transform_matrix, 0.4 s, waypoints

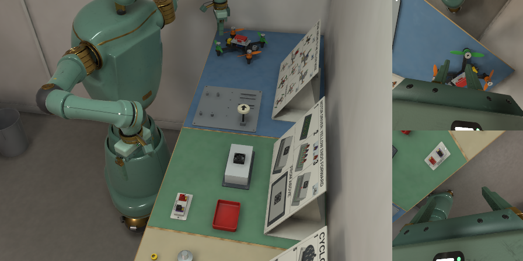R 539 -435 1067, 0 0 -100, 0 -100 0, 110. L 229 469 1014, 0 0 -100, -71 70 0, 38. Base. Camera 1234 -983 2006, -46 56 -68, 80 60 -4
right matrix: 1.000 0.000 0.000 0.539 0.000 -1.000 0.000 -0.435 0.000 0.000 -1.000 1.067; gripper: 0.110
left matrix: -0.704 -0.710 0.003 0.229 -0.710 0.704 0.004 0.469 -0.005 0.001 -1.000 1.014; gripper: 0.038
base: 0.000 0.000 0.000

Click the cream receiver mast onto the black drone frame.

right matrix: 1.000 -0.001 -0.001 0.539 -0.001 -1.000 0.001 -0.435 -0.001 -0.001 -1.000 1.066
left matrix: -0.510 -0.860 0.000 0.300 -0.860 0.510 -0.001 0.412 0.000 0.000 -1.000 1.015; gripper: 0.042
